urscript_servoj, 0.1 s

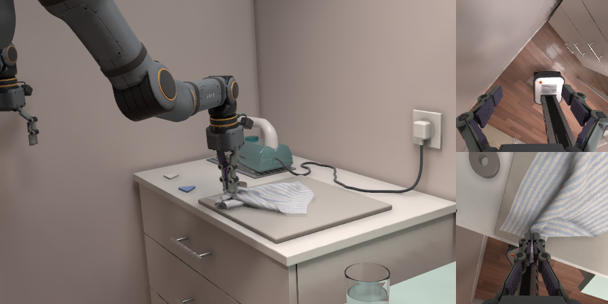R joints 22 16 64 15 -82 18, 545 -345 910, 8 0 -100, -42 -91 -3, 2. L joints 23 0 85 0 -107 0, 532 216 1013, 0 0 -100, 0 -100 0, 106. Torso joints 916. Camera -759 -712 1312, 94 26 -23, 25 -96 -7
servoj([0.3858, 0.2780, 1.1186, 0.2652, -1.4326, 0.3104]) # right
rq_move(249) # right
servoj([0.3965, -0.0012, 1.4779, -0.0033, -1.8726, -0.0005]) # left
rq_move(0) # left
set_torso([0.916])

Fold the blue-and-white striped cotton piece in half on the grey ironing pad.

servoj([0.4753, 0.2079, 0.9989, 0.2020, -1.3845, 0.2002]) # right
rq_move(242) # right
servoj([0.3961, -0.0002, 1.4785, -0.0012, -1.8732, -0.0003]) # left
